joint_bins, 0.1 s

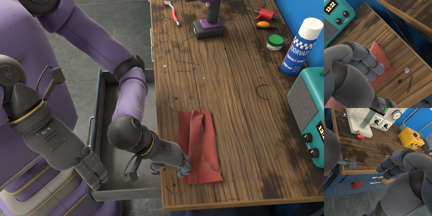R joints 103 -1 -87 105 -117 100 -77, 406 80 1109, 0 0 -100, 100 0 0, 83, tips 17 -11 104, 26 92 107, 7 92 107. L joints 34 27 -39 110 4 -112 80, 488 243 912, -1 -2 -100, -69 -73 2, 44, tips 17 -10 106, 26 -70 107, 7 -70 107. Torso joints 381. Camera 667 19 1585, -39 44 -81, 75 66 -1

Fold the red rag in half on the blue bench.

128 128 128 128 128 128 128 255 128 128 128 128 128 128 128 128 128 127 130 129 129 129 129 128 146 128 130 128 128 125 128 128 125 128 128
